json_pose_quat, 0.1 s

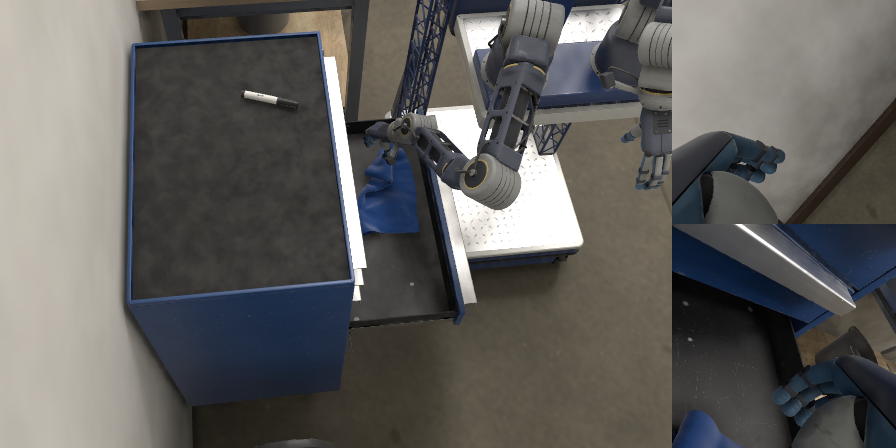R 180 -437 105, 0 0 -100, -77 -64 0, 42, tips 13 12 104, 18 67 105, 3 67 105, -11 67 102. L 617 -73 663, 0 0 -100, -100 0 0, 81, tips 13 10 103, 18 -89 104, 3 -89 105, -11 -90 102. Camera 1254 -731 1745, -46 8 -88, 12 99 3
{"right": {"position": [0.180, -0.437, 0.105], "rotation": [0.001, -0.906, 0.423, 0.002], "gripper": 0.042, "thumb": [0.013, 0.012, 0.104], "index": [0.018, 0.067, 0.105], "middle": [0.003, 0.067, 0.105], "ring": [-0.011, 0.067, 0.102]}, "left": {"position": [0.617, -0.073, 0.663], "rotation": [0.001, 0.707, -0.707, -0.001], "gripper": 0.081, "thumb": [0.013, 0.010, 0.103], "index": [0.018, -0.089, 0.104], "middle": [0.003, -0.089, 0.105], "ring": [-0.011, -0.090, 0.102]}}

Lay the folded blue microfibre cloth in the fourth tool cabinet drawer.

{"right": {"position": [0.184, -0.446, 0.083], "rotation": [-0.001, -0.903, 0.429, -0.001], "gripper": 0.032, "thumb": [0.013, 0.017, 0.104], "index": [0.018, 0.062, 0.105], "middle": [0.003, 0.062, 0.105], "ring": [-0.011, 0.062, 0.102]}, "left": {"rotation": [0.000, 0.707, -0.707, 0.000]}}
